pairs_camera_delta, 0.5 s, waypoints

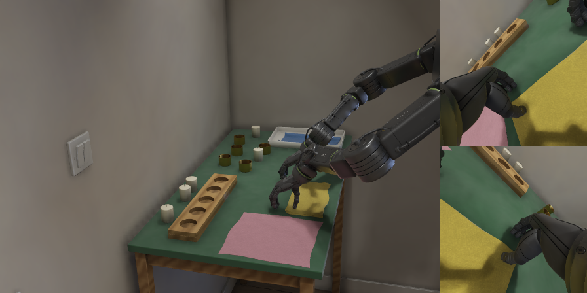R 258 122 1751, 5 94 35, -95 -7 32, 43, tips 13 12 104, 18 67 105, 3 67 105, -10 67 102, -24 69 92. L 211 187 1579, 5 94 35, 95 7 -32, 43, tips 13 -11 104, 18 -67 105, 4 -67 105, -11 -68 102, -23 -69 92. Base. Camera 749, -5 -94 -35

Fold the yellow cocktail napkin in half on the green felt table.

R: position x=+0 y=+3 z=+1 rotation rx=-0.1 ry=+0.1 rz=-0.1 grip=+1 thumb thumb_x=+0 thumb_y=+1 thumb_z=+0 index index_x=+0 index_y=+1 index_z=+0 middle middle_x=+0 middle_y=+0 middle_z=+0 ring ring_x=+0 ring_y=+0 ring_z=+0 little little_x=+0 little_y=-1 little_z=+0 | L: position x=+0 y=+2 z=+0 rotation rx=-0.1 ry=-0.1 rz=+0.0 grip=+1 thumb thumb_x=+0 thumb_y=+1 thumb_z=+0 index index_x=+0 index_y=+0 index_z=+0 middle middle_x=+0 middle_y=-1 middle_z=+0 little little_x=+0 little_y=+0 little_z=+0 | base forward=+0 left=+0 turn_left=+0.0
